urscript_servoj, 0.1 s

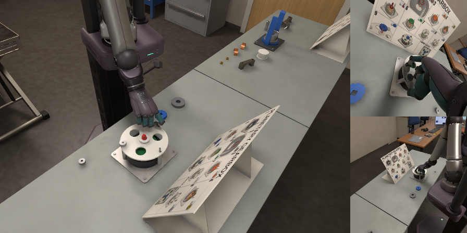R joints 34 30 16 137 -14 -22 -8, 414 -66 866, 0 0 -100, 100 0 0, 9, tips 5 30 106, 30 64 108, 6 45 70, -10 42 62, -22 41 56. Torso joints 692. Base. Camera 941 -363 1518, -56 43 -71, 56 83 7
servoj([0.5974, 0.5286, 0.2869, 2.3962, -0.2466, -0.3838, -0.1352])
rq_move(231)
set_thumb([0.005, 0.030, 0.106])
set_index([0.030, 0.064, 0.108])
set_middle([0.006, 0.045, 0.070])
set_ring([-0.010, 0.042, 0.062])
set_little([-0.022, 0.041, 0.056])
set_torso([0.692])
set_base([0.000, 0.000, 0.0000])

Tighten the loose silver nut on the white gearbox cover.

rq_move(255)
set_thumb([0.008, 0.037, 0.105])
set_index([0.027, 0.057, 0.107])
set_little([-0.021, 0.041, 0.055])
set_base([0.000, 0.000, 0.0001])
